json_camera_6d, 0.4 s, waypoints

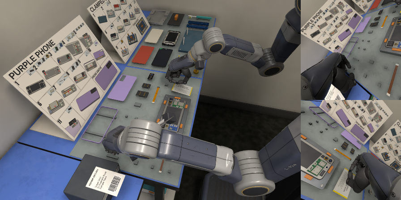R 110 -69 901, 3 71 71, -95 -19 23, 0, tips 18 34 106, 19 55 108, 7 44 65, -10 42 58, -22 41 52. L -71 156 646, 2 70 71, 64 53 -55, 7, tips 18 -31 107, 18 -63 108, 6 -44 74, -10 -40 66, -21 -39 60. Base. Camera 636, -3 -71 -71
{"right": {"position": [0.110, -0.069, 0.901], "rotation": [-0.298, 0.681, -0.669, -0.954, -0.192, 0.231], "gripper": 0.000, "thumb": [0.018, 0.034, 0.106], "index": [0.019, 0.055, 0.108], "middle": [0.007, 0.044, 0.065], "ring": [-0.010, 0.042, 0.058], "little": [-0.022, 0.041, 0.052]}, "left": {"position": [-0.071, 0.156, 0.646], "rotation": [0.766, -0.469, 0.439, 0.642, 0.533, -0.551], "gripper": 0.007, "thumb": [0.018, -0.031, 0.107], "index": [0.018, -0.063, 0.108], "middle": [0.006, -0.044, 0.074], "ring": [-0.010, -0.040, 0.066], "little": [-0.021, -0.039, 0.060]}, "base": [0.000, 0.000, 0.000]}

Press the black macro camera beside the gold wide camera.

{"right": {"position": [0.085, -0.025, 0.858], "rotation": [-0.299, 0.677, -0.672, -0.954, -0.196, 0.227], "gripper": 0.000, "thumb": [0.018, 0.038, 0.104], "index": [0.020, 0.050, 0.106], "middle": [0.007, 0.045, 0.065], "ring": [-0.010, 0.042, 0.058], "little": [-0.022, 0.041, 0.052]}, "left": {"position": [-0.071, 0.157, 0.646], "rotation": [0.766, -0.469, 0.439, 0.642, 0.533, -0.552], "gripper": 0.006, "thumb": [0.018, -0.032, 0.106], "index": [0.018, -0.062, 0.107], "middle": [0.006, -0.044, 0.075], "ring": [-0.010, -0.040, 0.067], "little": [-0.021, -0.039, 0.060]}, "base": [0.000, 0.000, 0.000]}
